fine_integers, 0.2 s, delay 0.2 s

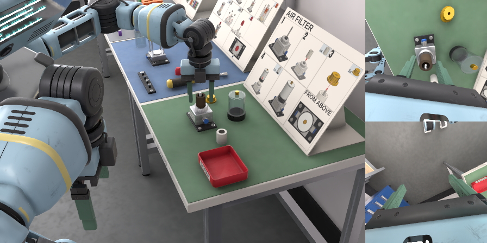R 380 -207 263, 0 0 -100, 0 100 0, 110. L 564 382 86, 0 1 -100, 100 -2 0, 50. Base. Camera 558 -724 774, -4 82 -57, 100 1 -5
37966,-20652,26347,2,31414,3,11000,56426,38151,8610,-22442,-21908,-91,5050,0,0,0

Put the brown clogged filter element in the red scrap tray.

37962,-20656,26339,2,31416,3,11000,56418,38146,8274,-22236,-22113,-85,2400,5,1,3
